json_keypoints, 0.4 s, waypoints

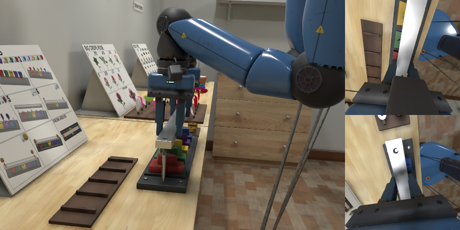R 360 -206 824, 0 0 -100, -100 0 0, 32. L 360 31 825, 0 0 -100, -100 0 0, 32. Camera 264 846 1016, 11 -98 -19, -99 -12 5
{"right": {"points": [359.2, -205.8, 944.4, 385.4, -206.0, 824.5, 333.7, -205.9, 824.3]}, "left": {"points": [360.0, 30.7, 944.6, 333.8, 30.6, 824.7, 385.6, 30.6, 824.6]}}

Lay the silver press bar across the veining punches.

{"right": {"points": [359.3, -206.3, 940.4, 381.5, -206.0, 820.4, 337.7, -206.0, 820.3]}, "left": {"points": [359.6, 30.5, 940.6, 337.9, 30.6, 820.6, 381.6, 30.6, 820.7]}}
